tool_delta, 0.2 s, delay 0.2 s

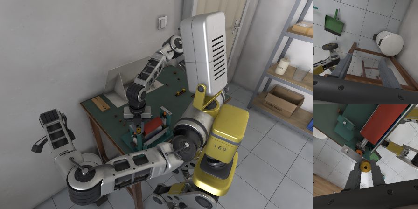R -70 619 548, 0 100 -1, 100 0 6, 22. L -361 664 445, -1 100 0, -68 -1 74, 60. Base. Camera 805, 1 65 76, 100 -2 0

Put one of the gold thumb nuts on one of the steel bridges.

R500499501500500505515 L500501500 B500500500
